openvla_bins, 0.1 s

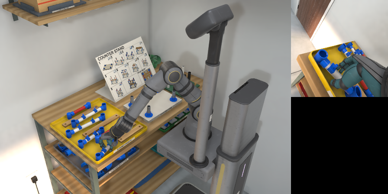R -194 257 1513, 0 83 56, -87 -28 40, 29, tips 12 19 105, 18 60 105, 3 60 106. Base. Camera 1097, 0 -82 -57

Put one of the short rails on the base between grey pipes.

128 128 128 128 128 128 68 129 134 128 128 124 128 128 123 128 128 128 128
